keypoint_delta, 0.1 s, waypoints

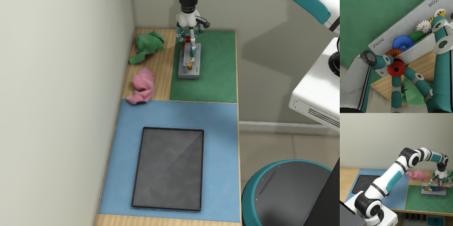R 45 1204 1402, 0 100 0, -100 0 8, 26, tips 0 -22 147, 89 -29 145, 12 17 146, -12 16 147, -89 -29 146. Camera 1307, -2 78 63, 100 3 0

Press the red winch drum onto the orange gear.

R500500500486501502515501499t500508496i500500500m496495497r504494496l500500500
